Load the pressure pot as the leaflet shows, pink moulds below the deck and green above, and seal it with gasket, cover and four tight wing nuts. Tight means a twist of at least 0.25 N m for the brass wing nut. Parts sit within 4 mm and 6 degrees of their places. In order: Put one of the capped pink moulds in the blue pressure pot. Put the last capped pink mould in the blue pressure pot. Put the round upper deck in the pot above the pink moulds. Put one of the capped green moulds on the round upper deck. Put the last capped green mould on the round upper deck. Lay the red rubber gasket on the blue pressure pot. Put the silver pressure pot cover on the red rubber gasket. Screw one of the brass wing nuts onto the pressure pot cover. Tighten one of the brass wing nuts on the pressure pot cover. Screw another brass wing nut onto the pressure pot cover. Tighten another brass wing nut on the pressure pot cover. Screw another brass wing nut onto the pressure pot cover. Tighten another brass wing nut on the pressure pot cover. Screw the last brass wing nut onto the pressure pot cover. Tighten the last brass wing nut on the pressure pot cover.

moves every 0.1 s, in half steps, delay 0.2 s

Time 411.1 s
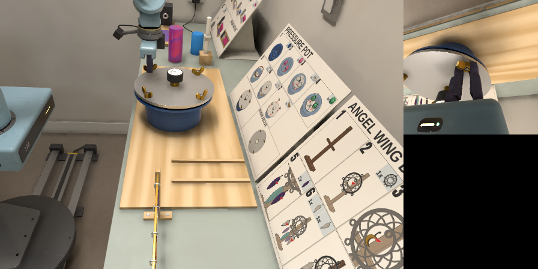C537 R471608469500600500493500600014e413507441

R504500500500532498500
R504498500500538498500
R504498500500538500500
R504498500500538500500
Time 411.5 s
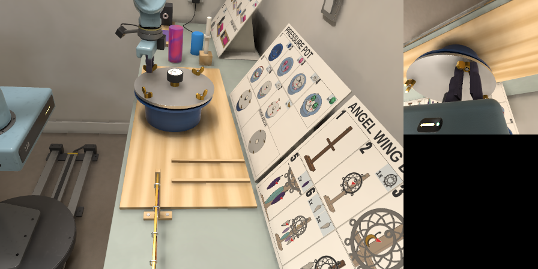C537 R472608469500600500512500599014e413507442

R504498500500536500500
R504498500500536500500
R504500500500538500500
R504500498500538500500
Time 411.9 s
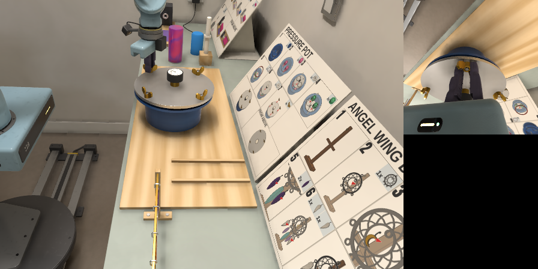C537 R472608469500600500539500592014e412507444

R504500498500538500500
R502500498500538500500
R502500498500538500500
R502500498500536500500
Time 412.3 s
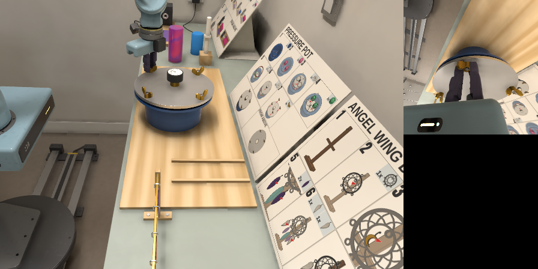C537 R473608469500600500564500577014e412507446

R502500498500536500500
R502500498500538500500
R502500498500538500500e500500502
R502500498500538500500
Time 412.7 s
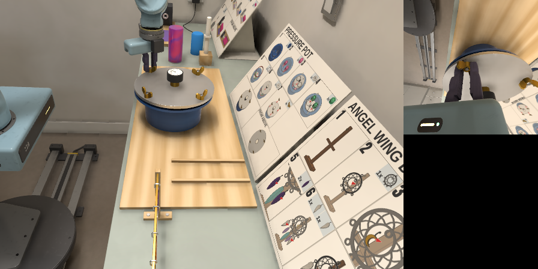C537 R473608468500600500583500556014e411507448

R502500498500536500500
R502498498500536500500
R500498496500538500500
R500498498500538500500
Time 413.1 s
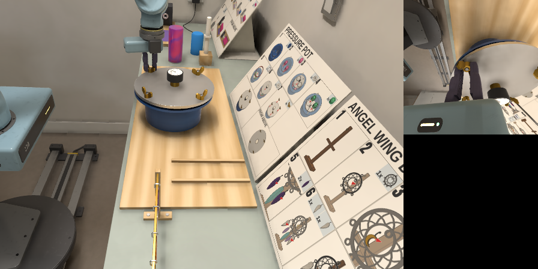C537 R473608468500600500595500531014e411508449

R500500498500538500500
R500500498500538500500
R500500498500538500500
R500500498500536500500
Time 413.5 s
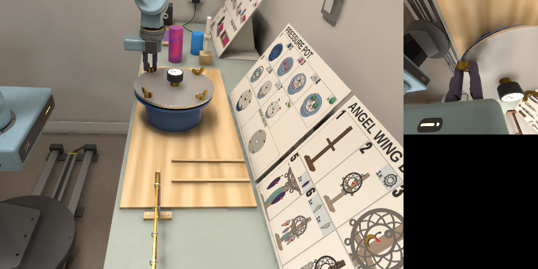C537 R473608467500600500600500503014e410508451

R500498498500536500500
R500498498500538500500
R500498498500538500500
R500500498500538500500
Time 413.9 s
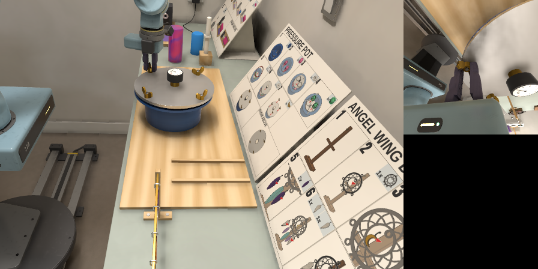C537 R473608467500600500597500475014e409508453

R498500498500536500500
R500500498500538500500
R500500498500538500500
R498500498500536500500
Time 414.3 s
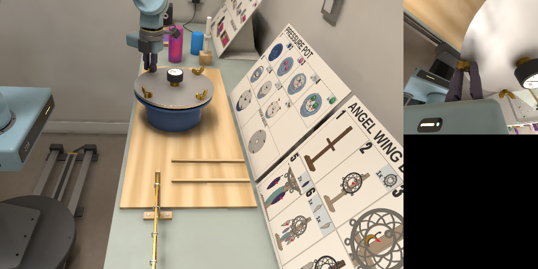C537 R473608467500600500587500451014e408508456

R498500498500538500500
R498500498500538500500
R498500498500538500500
R498500498500538500500
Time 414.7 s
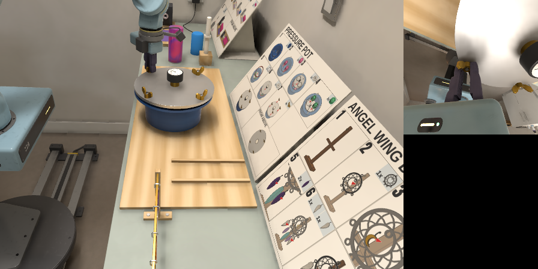C537 R473608466500600500567500426014e407508458

R498500500500536500500
R498500500500538500500
R498500500500538500500
R498500500500536500500
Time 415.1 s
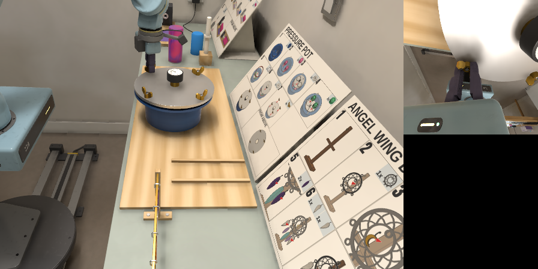C537 R472608466500600500547500412014e406509461

R498500500500536500500
R498500500500530500500
R498500500500522500500
hold
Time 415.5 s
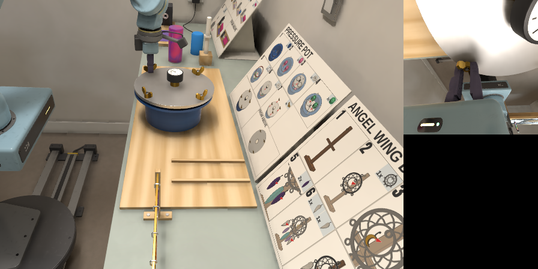C537 R472608466500600500521500402014e405510463

hold
R500500500500500500516
hold
hold
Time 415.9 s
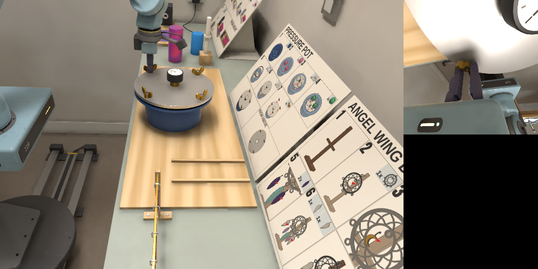C537 R472608466500600500508500400014e405510464

hold
hold
hold
R500496498
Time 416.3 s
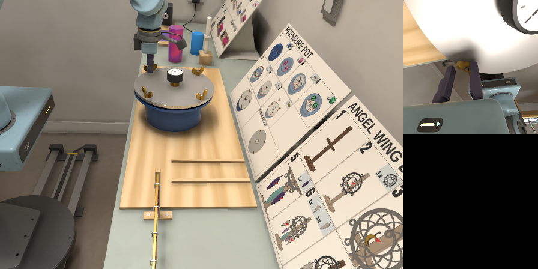C537 R472608466500600500508500400030e405510464

R500492496
R500482496
R500476498
R500474500
R502478500500494500500
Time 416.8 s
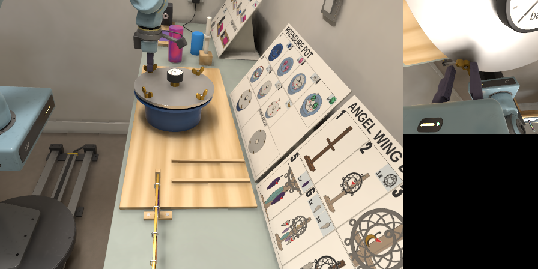C537 R472606465500600500508500400030e404509464

R502488500500458500500
R500496500500418500500
R500500500500398500500
R500500500500396500500
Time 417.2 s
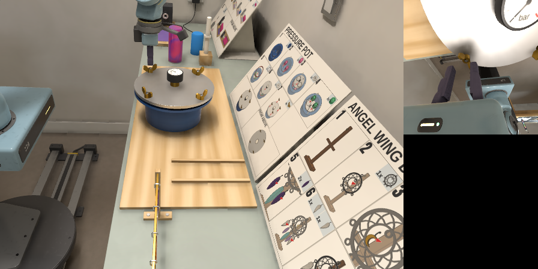C537 R472601465500600500521500402030e403507461

R500500500500396500500
R500500500500396500500
R500500500500394500500
R500500500500394500500
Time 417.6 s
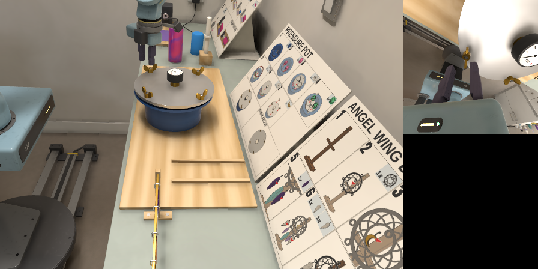C537 R472601465500600500583500444030e404506455

R500500500500396500500
R500500500500398500500
R500500500500396500500
R500500500500396500500
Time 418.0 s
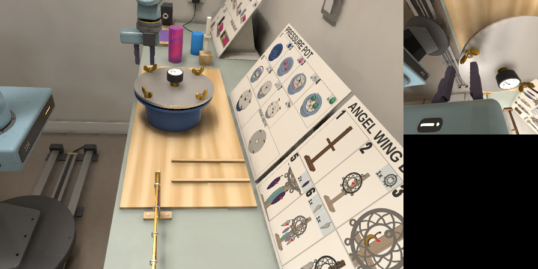C537 R472601465501600500598499520030e406505449

R500500500500396500500
R500500500500396500500
R500500500500396500500
R500500500500396500500
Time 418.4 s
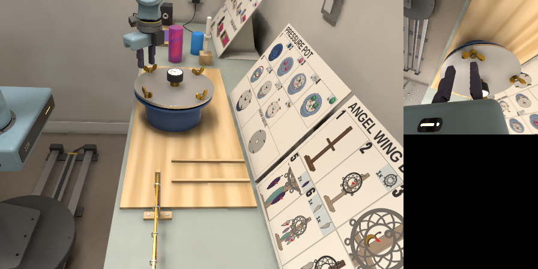C537 R472601465500600501563499577030e408505444

R500500500500398500500
R500500500500396498500
R500500500500396498500
R498500500500396500500
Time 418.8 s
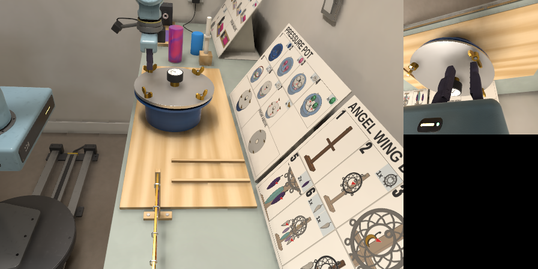C537 R472601465500600501490499600030e409505439

R500500500500394500500e511504471
R500500500500396500500
R500500500500398500500
R500500500500396500500
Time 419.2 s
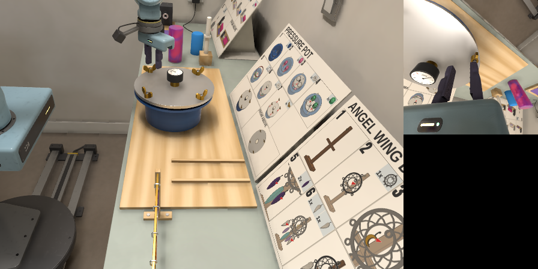C537 R472601465500600501416499555030e411505434

R500500500500396500500
R500500500500398500500
R500500500500396500500
R500502498500398500500
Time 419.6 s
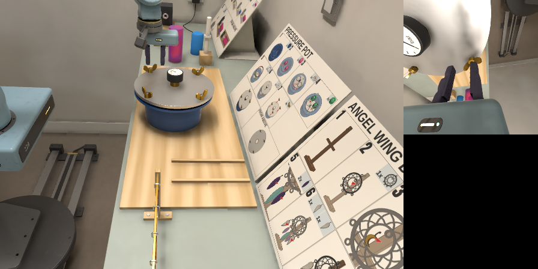C537 R472601465499600500402499480030e414506429

R500502498502396500500
R500500500502396500500
R500500500500396500500
R500500500500404500500
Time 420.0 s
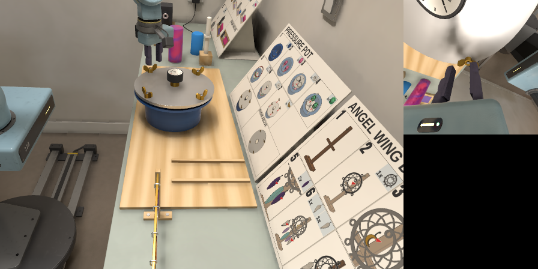C537 R472602465500600499437499422030e416508423

R500504500500440500500
R500510500
R500518502
R500524502
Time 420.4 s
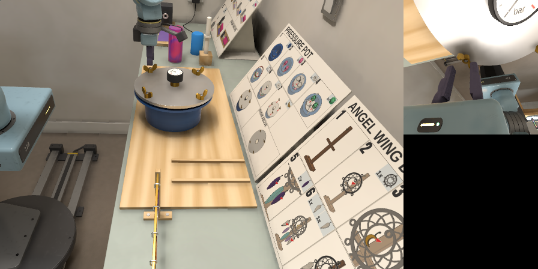C537 R472602465500600500507500400030e418510418

R500522502
R500518502
R500510502
R500504502
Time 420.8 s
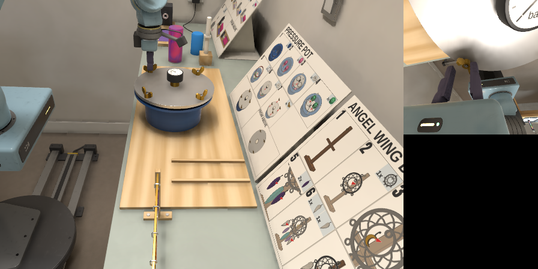C537 R472606465500600500508500400030e421511419

hold
hold
R500500500500500500470
hold
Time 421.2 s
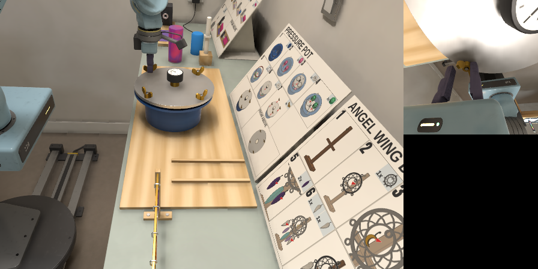C537 R472608466500600500508500400030e422512419

hold
hold
hold
hold
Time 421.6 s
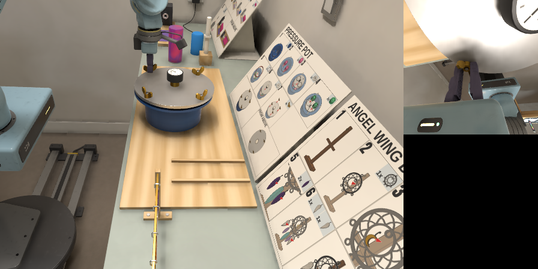C537 R472608466500600500508500400014e422512419

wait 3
R500500500500508500500
R500500500500516500500
R498500500500526500500
R498502500500534500500
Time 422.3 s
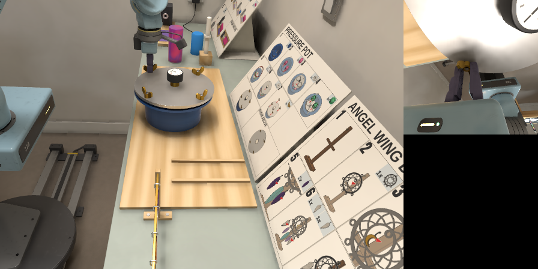C537 R472608466500600500507500400014e421512419

R498502500500538500500
R498502500500538500500
R498500500500538500500
R498500502500538500500
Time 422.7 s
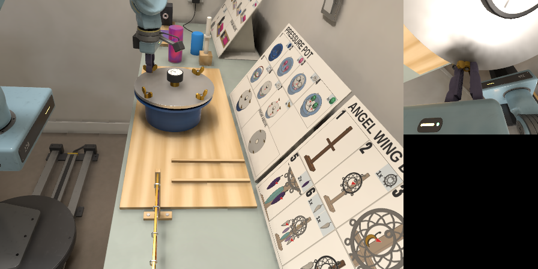C537 R471608466500600500482500402014e420511421

R498500502500538500500
R498500502500538500500
R498500502500538500500
R498500502500536500500
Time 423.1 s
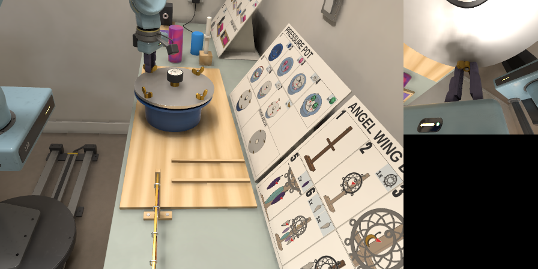C537 R471608466500600500455500411014e419510423

R498502502500536500500
R498502504500538500500
R500502504500538500500
R500502504500536500500
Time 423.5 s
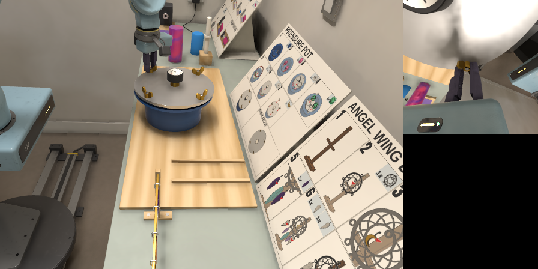C537 R470608466500600500432500427014e418509426

R500502502500536500500
R500502504500538500500
R500502504500538500500
R500502504500536500500
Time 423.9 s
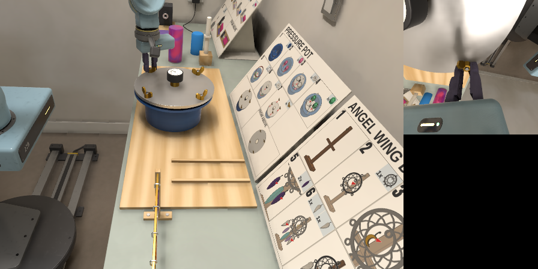C537 R470608466500600500414500449014e417508428

R500502504500538500500
R502502504500538500500
R502502504500538500500
R502502504500536500500
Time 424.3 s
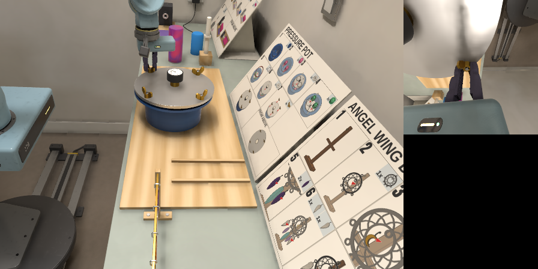C537 R470608467500600500403500476014e416508430

R502502504500536500500
R502502504500538500500
R502502504500538500500
R502502504500536500500
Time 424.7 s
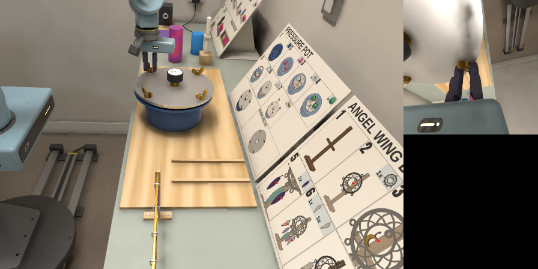C537 R470608467500600500400500504014e415507433

R502502504500536500500
R502502504500538500500
R502502504500538500500
R502502504500536500500
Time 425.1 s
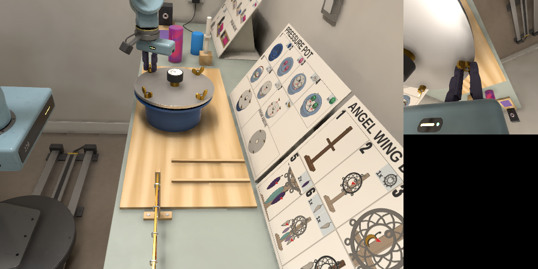C537 R470608468500600500405500532014e414507435

R502502504500538500500
R502502502500536500500
R502502502500536500500
R502500502500538500500
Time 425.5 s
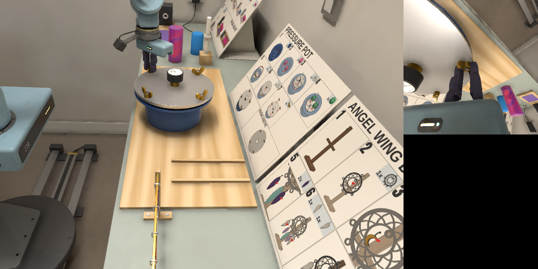C537 R470608468500600500418500557014e413507437

R502500502500538500500
R502500502500538500500
R504500502500538500500
R504502502500538500500
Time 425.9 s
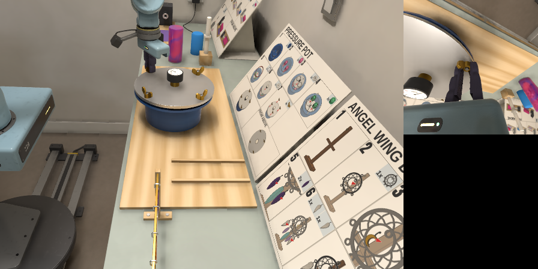C537 R470608469500600500435500576014e413507439

R504502502500536500500
R504500500500536500500
R504500500500538500500
R504500500500536500500
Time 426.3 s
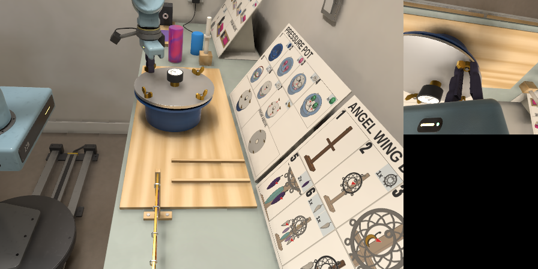C537 R471608469500600500459500591014e412507442

R504500500500528500500
R502500500500520500500
R502500500500512500500
hold
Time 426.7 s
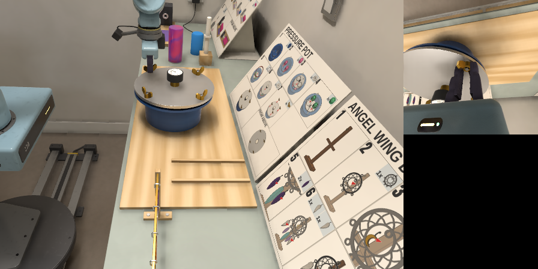C537 R471608469500600500487500599014e412507443

hold
R502500500500506500500
R504500500500516500500
R504500500500526500500
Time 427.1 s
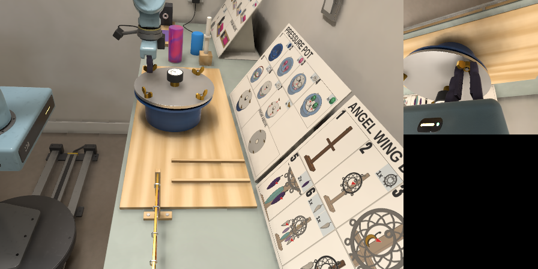C537 R471608469500600500493500600014e412507444

R504500500500534500500
R504500500500536500500
R504500500500538500500
R504500500500538500500
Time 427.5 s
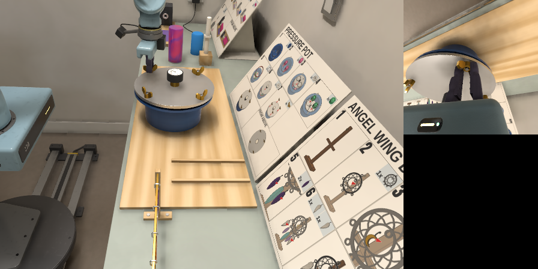C537 R472608469500600500511500599014e411507445

R504500498500538500500
R504500498500538500500
R504500498500538500500
R504500498500538500500
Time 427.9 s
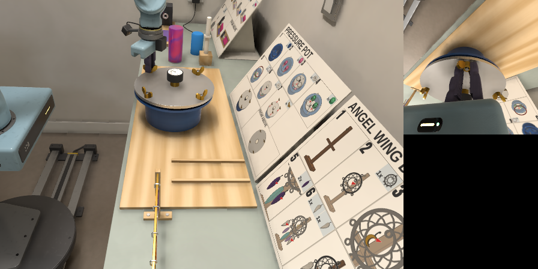C537 R472608469500600501538499592014e411507447

R504500498500538500500
R504500498500536500500
R502500498500538500500
R502500496500538500500
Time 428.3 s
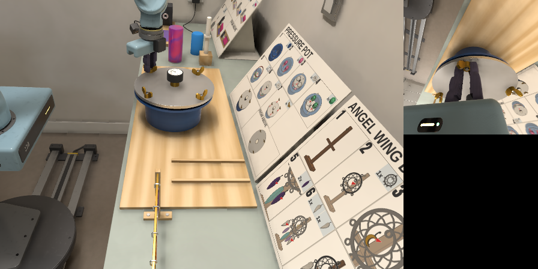C537 R473608469500600501563499578014e410507449

R502500496500536500500
R502500496498536500500
R502500496498538500500
R502500496500538500500e500502502
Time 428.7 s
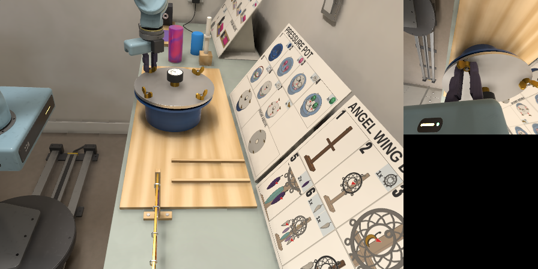C537 R473608468500600501580499560014e410508451

R502500496500538500500
R502500496500538500500
R502500496500538500500
R500500496500536500500
